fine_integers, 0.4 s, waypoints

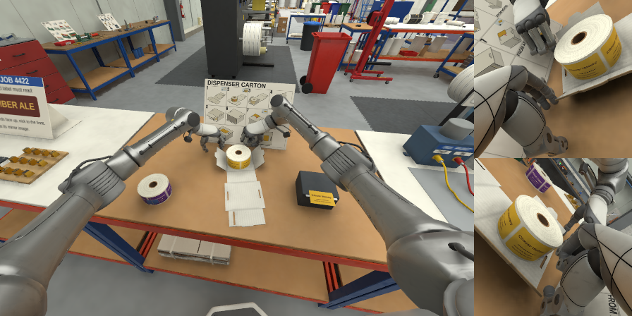R 777 -118 887, 17 25 -95, -15 96 23, 5, tips 15 25 122, 23 45 69, 7 47 80, -11 43 71. L 782 43 884, 11 -4 -99, -32 95 -7, 54, tips 13 -16 134, 25 -86 136, 6 -86 136, -11 -86 131. Base. Camera 140 -8 1427, 72 -7 -69, -9 -100 0
77742,-11832,88681,-1853,29210,3617,482,1548,2508,12236,2261,4525,6893,674,4694,7988,-1066,4342,7110,78201,4304,88369,-4919,29978,-811,5383,1288,-1589,13407,2510,-8575,13578,604,-8610,13559,-1135,-8612,13127,0,0,0

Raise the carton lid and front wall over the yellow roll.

77532,-11964,88897,-1849,29212,3615,489,1563,2497,12229,2263,4526,6884,691,4711,8072,-1066,4340,7052,78048,4292,88464,-4919,29978,-810,5403,1233,-1576,13401,2433,-8632,13575,602,-8628,13563,-1137,-8607,13131,3,-6,-4
